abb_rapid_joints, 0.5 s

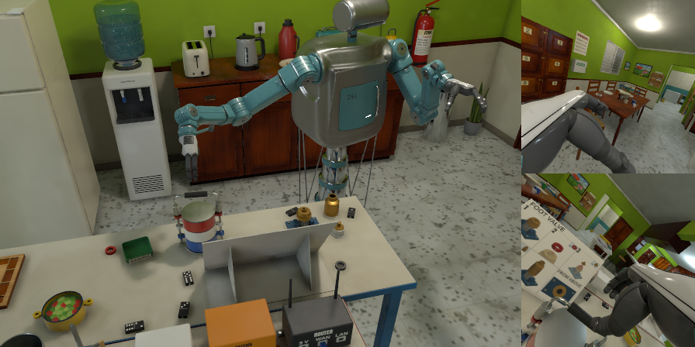R joints -30 47 82 76 77 -69 -39, 196 -777 305, 28 -11 -95, 87 -39 30, 48, tips 15 15 124, 21 78 125, 4 78 125. L joints 32 16 -18 139 1 -93 87, 503 158 458, 66 -57 -50, -71 -69 -14, 96, tips 15 12 123, 21 -106 124, 4 -106 125. Torso joints 410. Base. Camera 1379 -1145 1097, -74 39 -54, 48 88 -2
T_ROB_R: MoveAbsJ [-29.9,47.2,81.8,75.9,77.3,-68.9,-39.3], vmax, fine, tool0;
T_ROB_R: g_MoveTo 48.2;
T_ROB_R: Set_thumb [15.1,15.2,123.9];
T_ROB_R: Set_index [20.9,78.3,125.2];
T_ROB_R: Set_middle [4.0,78.5,125.2];
T_ROB_L: MoveAbsJ [32.3,15.6,-17.5,138.7,0.8,-92.6,86.8], vmax, fine, tool0;
T_ROB_L: g_MoveTo 96.0;
T_ROB_L: Set_thumb [15.1,11.9,123.1];
T_ROB_L: Set_index [21.2,-105.6,124.3];
T_ROB_L: Set_middle [4.1,-106.2,125.3];
Set_torso [409.7];
Set_base [0.0,0.0,0.0];

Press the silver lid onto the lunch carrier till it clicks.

T_ROB_R: MoveAbsJ [-32.6,50.0,87.2,78.0,77.4,-73.6,-35.3], vmax, fine, tool0;
T_ROB_R: Set_thumb [15.0,15.3,123.9];
T_ROB_R: Set_index [20.9,78.2,125.2];
T_ROB_R: Set_middle [4.0,78.9,125.2];
